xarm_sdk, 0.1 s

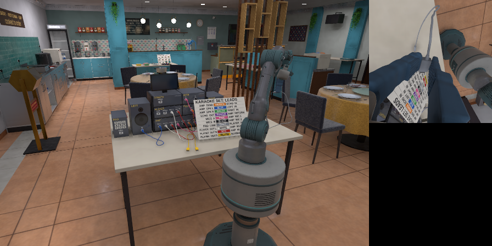R 410 -371 1148, -9 13 -99, -92 36 14, 18. Base. Camera -1010 593 1511, 92 -18 -36, -19 -98 -1
arm.set_servo_cartesian([409.8, -370.5, 1147.7, 172.1, 5.1, -112.3])
arm.set_gripper_position(173)
base.move(0.0, 0.0, 0.0)

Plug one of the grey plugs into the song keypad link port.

arm.set_servo_cartesian([410.3, -371.0, 1151.8, 172.0, 4.9, -112.5])
arm.set_gripper_position(1)
